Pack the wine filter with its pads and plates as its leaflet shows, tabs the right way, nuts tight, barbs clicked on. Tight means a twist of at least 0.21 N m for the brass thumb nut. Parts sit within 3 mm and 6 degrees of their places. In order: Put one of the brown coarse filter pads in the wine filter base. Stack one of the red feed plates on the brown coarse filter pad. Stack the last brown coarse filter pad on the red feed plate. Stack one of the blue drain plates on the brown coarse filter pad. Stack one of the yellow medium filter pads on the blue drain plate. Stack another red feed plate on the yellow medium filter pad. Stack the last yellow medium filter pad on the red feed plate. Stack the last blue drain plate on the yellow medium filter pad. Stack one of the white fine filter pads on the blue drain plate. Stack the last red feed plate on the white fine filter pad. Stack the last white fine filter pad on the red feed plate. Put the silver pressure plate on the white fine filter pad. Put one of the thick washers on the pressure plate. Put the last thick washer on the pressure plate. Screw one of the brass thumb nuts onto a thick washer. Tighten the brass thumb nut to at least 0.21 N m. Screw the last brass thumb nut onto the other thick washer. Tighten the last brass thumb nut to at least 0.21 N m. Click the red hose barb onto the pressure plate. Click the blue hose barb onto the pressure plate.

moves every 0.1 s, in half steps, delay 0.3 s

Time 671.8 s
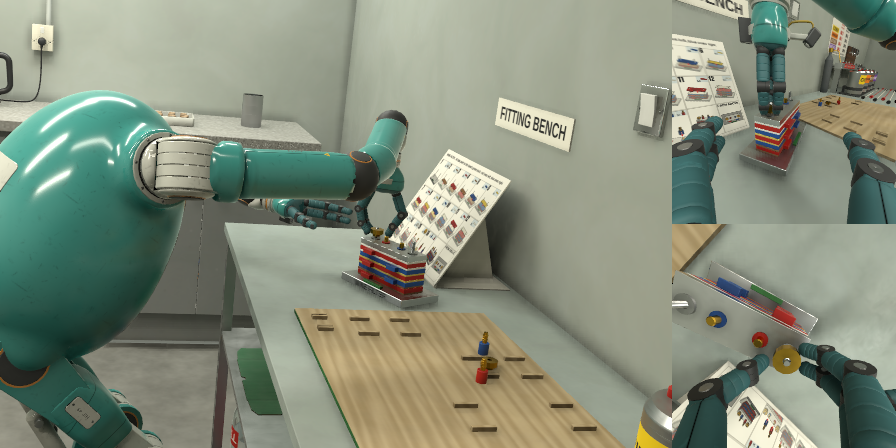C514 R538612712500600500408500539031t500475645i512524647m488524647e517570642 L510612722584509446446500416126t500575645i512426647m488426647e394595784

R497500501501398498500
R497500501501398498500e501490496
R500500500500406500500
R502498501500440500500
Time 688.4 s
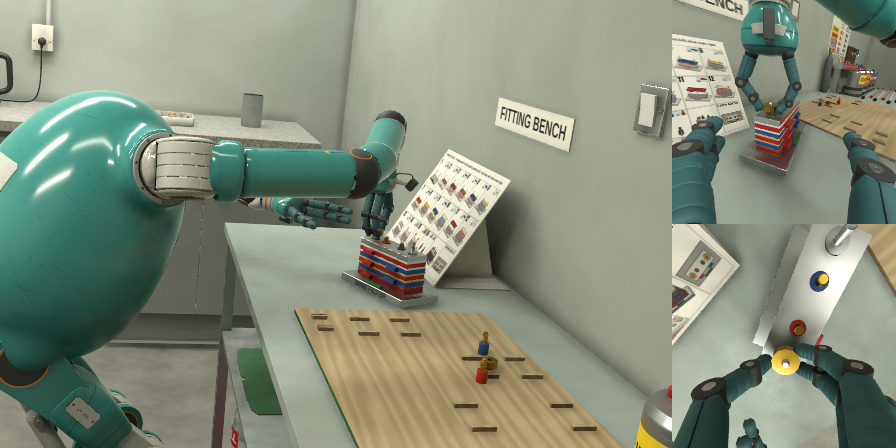C514 R537612712500600500453500412023t500480645i512520646m488519646e518569642 L510612722584509446446500416126t500575645i512426647m488426647e394595784

R501498498500604500500
R501500498500606500500
R501500498500606500500
R501500498499606502500
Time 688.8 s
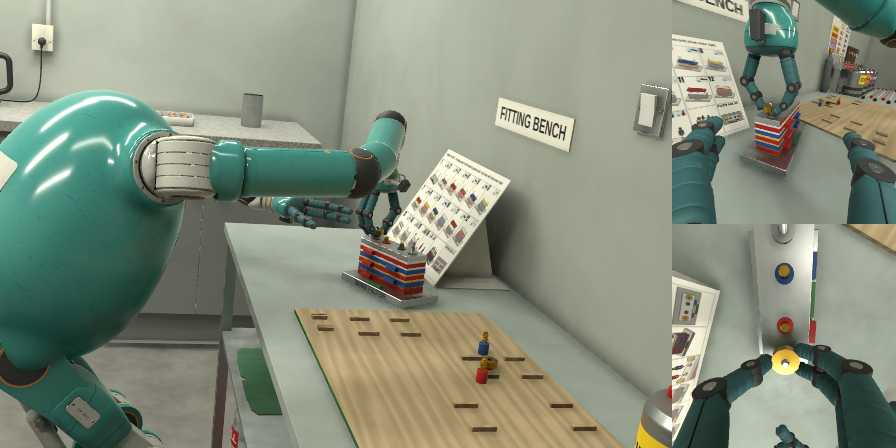C514 R538612712500600500416500446022t500480645i512519646m488519646e518569642 L510612722584509446446500416126t500575645i512426647m488426647e394594784

R501500498499606502500
R499498497500582500500e501500496
R499498497500540500500
R501498498500510500500
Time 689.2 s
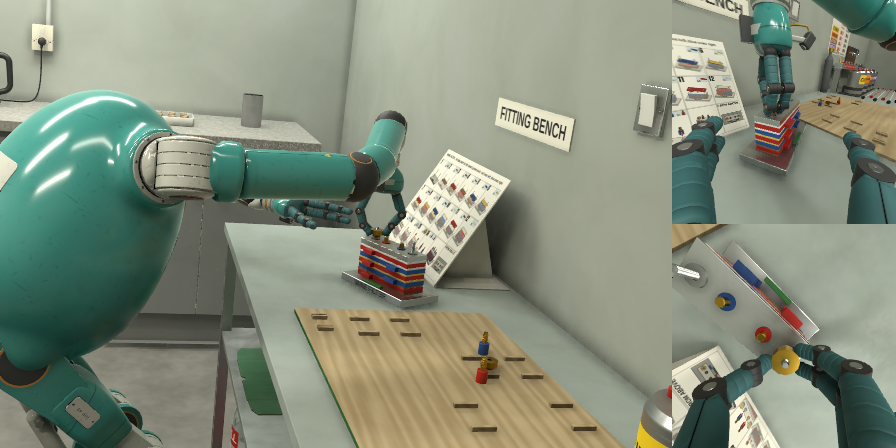C514 R538612712500600500402500521022t500480645i512519646m488519646e517571642 L510612722584509446446500416126t500575645i512426647m488426647e394595784

hold
hold
Rt500504499i500497499m500497499
Rt500499500i500499500m500499500
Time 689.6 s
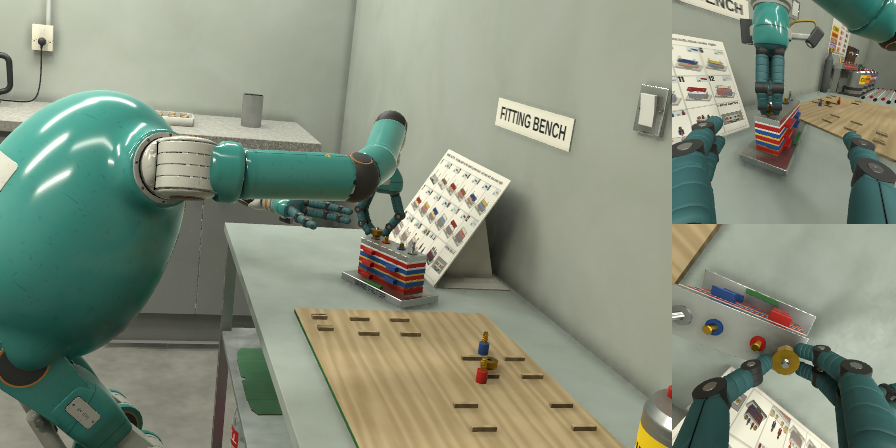C514 R538612712500600500412500547022t500480645i512519646m488519646e518571642 L510612722584509446446500416126t500575645i512426647m488426647e394595784

Rt500498500i500501500m500501500
R498500499t500497500i500503500m500503500
Rt500496500i500504500m500504500
hold
Ri500503500m500503500
Rt500498500
R500500500500476500500m500502500
R502500501500436500500i500501500
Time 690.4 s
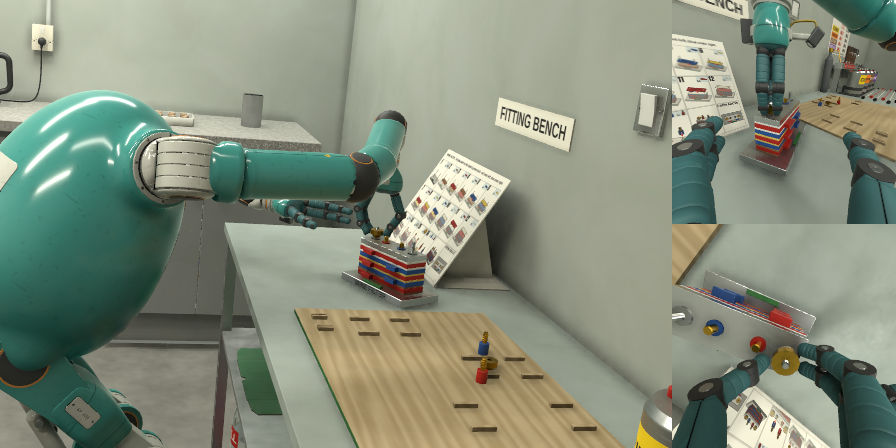C514 R538612712500600500412500547031t500475645i512524646m488524647e518571642 L510612722584509446446500416126t500575645i512426647m488426647e394595784

R501500503500406500500
R501500503500396500500
R499500502500394500500
R499500502500394500500
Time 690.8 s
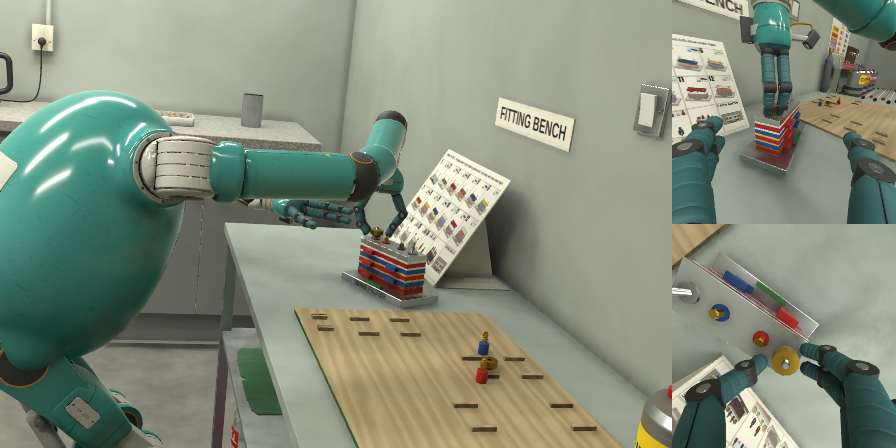C514 R538612712500600500402500518034t500474645i512525646m488525647e518571642 L510612722584509446446500416126t500575645i512426647m488426647e394595784

R499500502501394498500e501488496
R497498501501394498500
R498498499500418500500
R500502500499460502500
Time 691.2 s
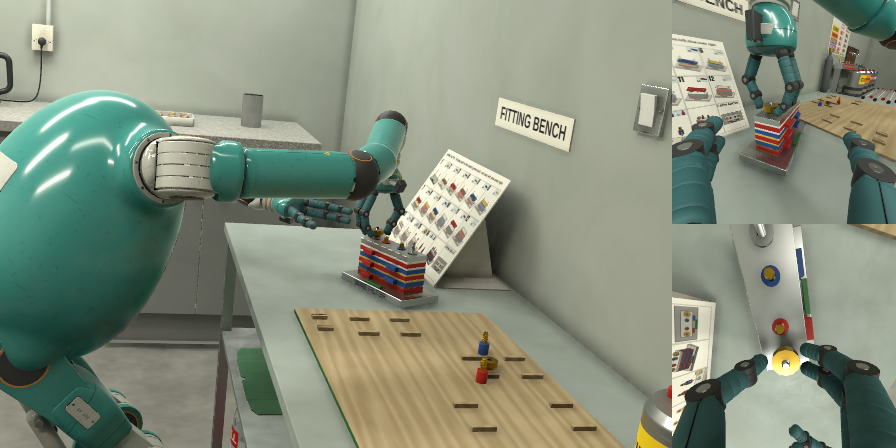C514 R538612712500600500418500443035t500474645i512525646m488526647e518570642 L510612722584509446446500416126t500575645i512426647m488426647e394595784

R500500500500490500500
hold
Rt500504500i500496500m500495500
hold
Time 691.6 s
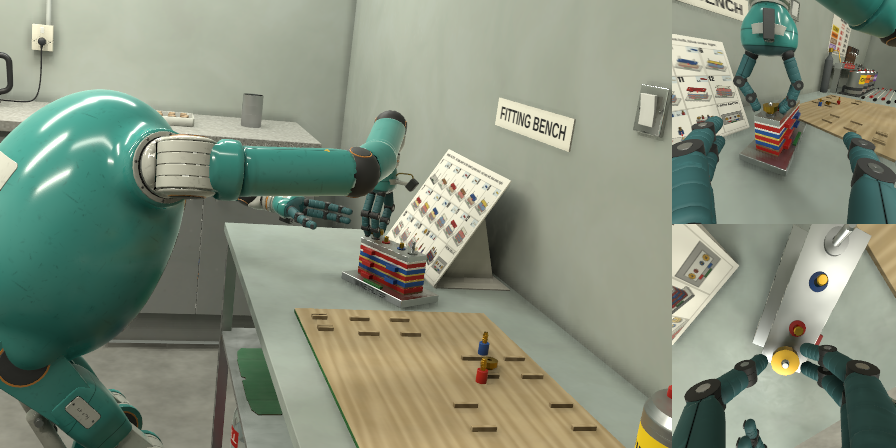C514 R538612712500600500453500412035t500474645i512525646m488526647e518568642 L510612722584509446446500416126t500575645i512426647m488426647e394594784

Rt500504500i500496500m500495500
Rt500504500i500496500m500495500
Rt500504500i500496500
Rt500501500i500499500m500499500
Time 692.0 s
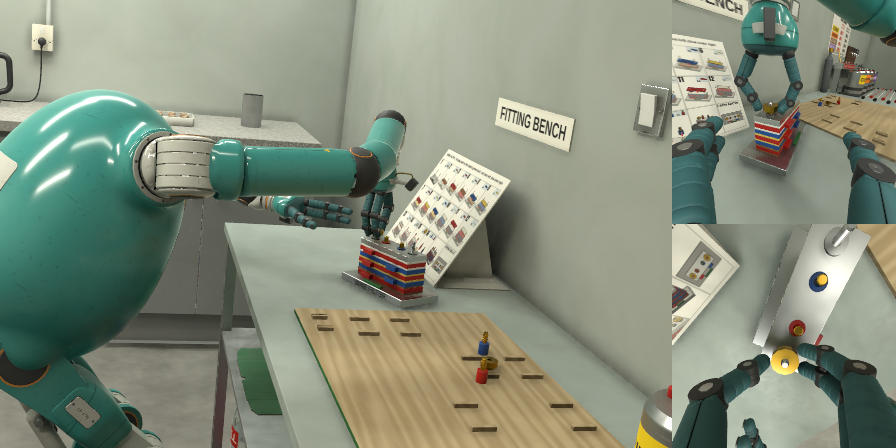C514 R537612712500600500453500412028t500477645i512522646m488522647e518568641 L510612722584509446446500416126t500575645i512426647m488426647e394594784

Rt500504498i500498499m500497498
Rt500507497i500495498m500494497
R500500500500524500500t500508497i500494498m500493498
R503500499500564500500t500508497m500493498
R503500499500594500500t500508498
R503498499500604500500
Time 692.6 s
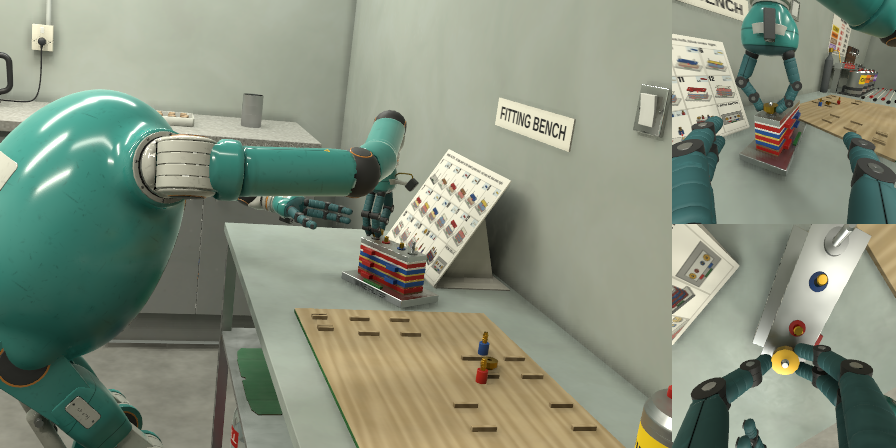C514 R537612712500600500451500413022t500480645i512519646m488519646e518568641 L510612722584509446446500416126t500575645i512426647m488426647e394594784

R501498498500606500500
R501500498500606500500e501500498
R501500498500606500500
R501500498502606501500
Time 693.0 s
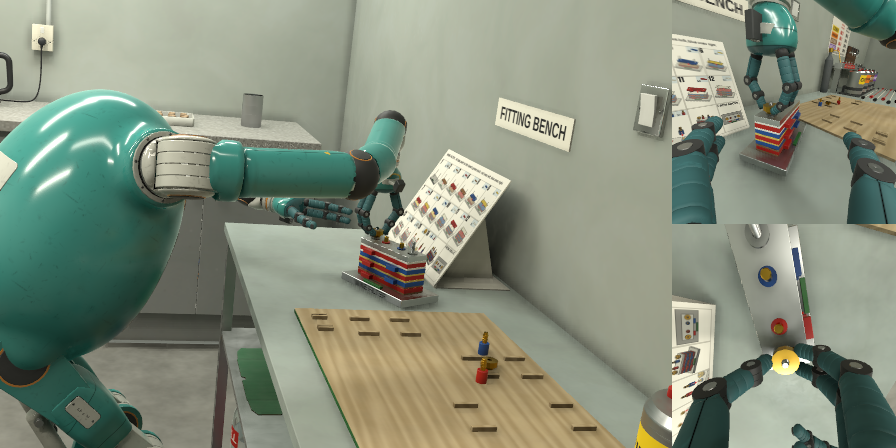C514 R538612712500600500411500454022t500480645i512519646m488519646e518570642 L510612722584509446446500416126t500575645i512426647m488426647e394594784

R501500498502582501500t500504499i500497499m500496499
R500500500500540500500t500499500i500499500m500499500
Rt500498500i500501500m500501500
R500500500t500497500i500503500m500503500
